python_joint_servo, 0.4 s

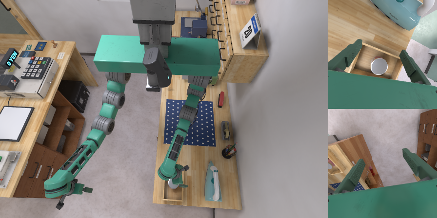R joints 14 50 13 52 113 156 99, 621 -394 331, 0 0 -100, 0 -100 0, 104. L joints -18 -4 62 37 105 130 67, 497 190 156, 0 49 -87, 98 16 9, 104. Torso joints 465. Base. Camera 649 80 1392, -46 -4 -88, -6 100 -1
right.servo_j([0.250, 0.874, 0.230, 0.915, 1.976, 2.718, 1.727])
right.gripper.move(0.104)
left.servo_j([-0.319, -0.072, 1.082, 0.647, 1.828, 2.262, 1.176])
left.gripper.move(0.104)
torso.move(0.465)
base.move(0.000, 0.000, 0.000)

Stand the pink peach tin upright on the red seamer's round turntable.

right.servo_j([0.250, 0.873, 0.231, 0.915, 1.975, 2.720, 1.725])
left.servo_j([-0.446, 0.150, 0.868, 0.507, 1.857, 2.069, 1.130])
